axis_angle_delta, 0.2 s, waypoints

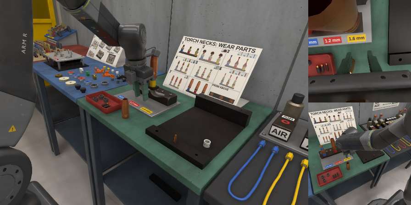R 563 80 89, 18 -2 -98, -13 -99 0, 35. Base. Camera 55 -346 390, 73 52 -45, 60 -80 5

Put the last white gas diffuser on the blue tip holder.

position: -1.3 -5.4 -0.6; rotation: 0.05 1.00 0.00 5.7; gripper: 3.7
base: 0.0 0.0 0.0
